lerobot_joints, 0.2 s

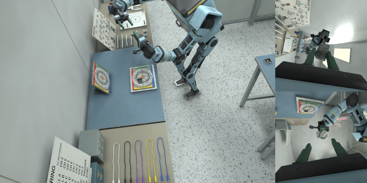R joints 100 41 -60 87 141 -62 111, 546 -74 1131, -10 97 -21, -98 -13 -12, 68. L joints 57 -9 3 101 87 -83 41, 526 21 1101, 10 -98 19, -1 19 98, 36. Torso joints 415. Base. Camera 898 1289 2158, -13 -58 -80, -90 40 -15
{"right_j1.pos": 99.7, "right_j2.pos": 40.5, "right_j3.pos": -60.4, "right_j4.pos": 86.9, "right_j5.pos": 141.3, "right_j6.pos": -61.8, "right_j7.pos": 110.9, "right_grip.pos": 61, "left_j1.pos": 56.8, "left_j2.pos": -8.7, "left_j3.pos": 3.1, "left_j4.pos": 100.9, "left_j5.pos": 86.6, "left_j6.pos": -83.2, "left_j7.pos": 41.0, "left_grip.pos": 33, "t1.pos": 415.2, "forward.pos": 0.0, "left.pos": 0.0, "turn_left.pos": 0.0}

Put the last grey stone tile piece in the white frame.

{"right_j1.pos": 100.3, "right_j2.pos": 38.3, "right_j3.pos": -62.8, "right_j4.pos": 88.1, "right_j5.pos": 140.9, "right_j6.pos": -57.6, "right_j7.pos": 111.3, "right_grip.pos": 61, "left_j1.pos": 56.9, "left_j2.pos": -8.7, "left_j3.pos": 3.1, "left_j4.pos": 101.0, "left_j5.pos": 86.6, "left_j6.pos": -83.2, "left_j7.pos": 41.1, "left_grip.pos": 24, "t1.pos": 414.6, "forward.pos": 0.0, "left.pos": 0.0, "turn_left.pos": 0.0}
